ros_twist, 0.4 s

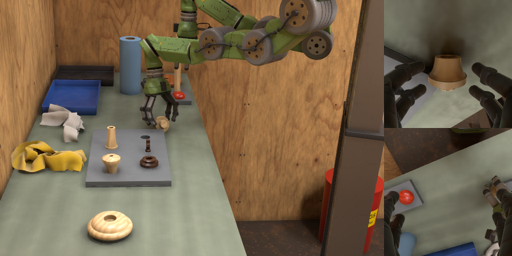R 504 -227 217, 0 0 -100, 0 100 0, 126, tips 18 -74 147, 18 74 147, -18 74 147, -18 -74 147. L 546 -57 44, -20 15 -97, -62 -78 0, 63, tips 19 39 146, 18 -39 147, -18 -39 147, -18 39 147. Base. Camera 47 1624 735, 21 -90 -38, -97 -24 4

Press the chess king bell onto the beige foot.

right_twist: {linear: {x: 0.000, y: 0.000, z: 0.000}, angular: {x: 0.00, y: 0.00, z: 0.00}}
right_gripper: {position: 0.126}
right_thumb: {thumb_x: 0.000, thumb_y: 0.000, thumb_z: 0.000}
right_index: {index_x: 0.000, index_y: 0.000, index_z: 0.000}
right_middle: {middle_x: 0.000, middle_y: 0.000, middle_z: 0.000}
right_ring: {ring_x: 0.000, ring_y: 0.000, ring_z: 0.000}
left_twist: {linear: {x: -0.006, y: 0.004, z: -0.025}, angular: {x: 0.00, y: 0.00, z: 0.00}}
left_gripper: {position: 0.062}
left_thumb: {thumb_x: 0.000, thumb_y: 0.000, thumb_z: 0.000}
left_index: {index_x: 0.000, index_y: 0.000, index_z: 0.000}
left_middle: {middle_x: 0.000, middle_y: 0.000, middle_z: 0.000}
left_ring: {ring_x: 0.000, ring_y: 0.000, ring_z: 0.000}
cmd_vel: {linear: {x: 0.000, y: 0.000}, angular: {z: 0.000}}
